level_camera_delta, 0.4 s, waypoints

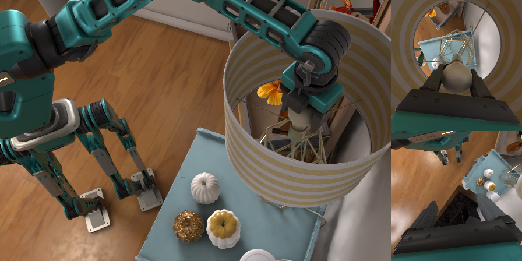R -425 452 271, 0 100 0, 94 0 35, 94. L 142 662 350, 0 100 0, 69 0 -73, 60. Camera 1809, -9 89 44, 99 10 0

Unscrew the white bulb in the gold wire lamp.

R500500500 L499500500500500500511
